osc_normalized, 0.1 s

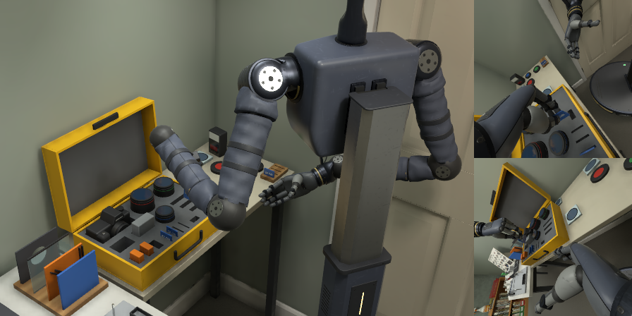R 174 112 161, -51 86 -9, 78 42 -46, 96, tips 15 -12 123, 21 106 124, 4 106 125, -13 107 122, -28 104 102. L 248 363 196, -5 8 -100, -51 86 9, 0, tips 15 -40 124, 24 -53 125, 6 -54 125, -10 -43 56, -22 -42 51. Base. Camera -1264 837 1290, 79 -32 -53, -36 -93 3

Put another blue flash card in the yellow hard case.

[0.000, 0.000, 0.000, 0.000, 0.000, 0.000, -1.00, 0.000, 0.000, 0.000, 0.000, 0.000, 0.000, 0.000, 0.000, 0.000, 0.000, 0.000, 0.000, 0.000, 0.000, 0.000, -0.033, 0.026, -0.010, 0.008, 0.011, 0.013, 0.99, 0.000, 0.000, 0.000, 0.000, 0.000, 0.000, 0.000, 0.000, 0.000, 0.000, 0.000, 0.000, 0.000, 0.000, 0.000, 0.000, 0.000, 0.000]
